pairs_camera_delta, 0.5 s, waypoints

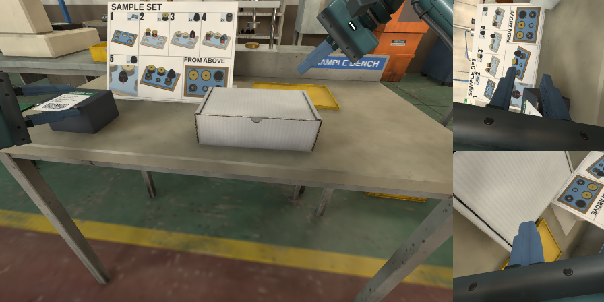R 170 -184 453, -57 44 69, -66 -75 -8, 0. L -298 -94 390, 56 -32 77, -10 89 44, 34. Base. Head 7 36. Camera 264, 0 -81 -58

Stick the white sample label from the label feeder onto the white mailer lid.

R: position x=+0 y=+0 z=+0 | L: position x=-103 y=+13 z=+34 rotation rx=+4.0 ry=-2.8 rz=-7.0 | base forward=+0 left=+0 turn_left=+0.0
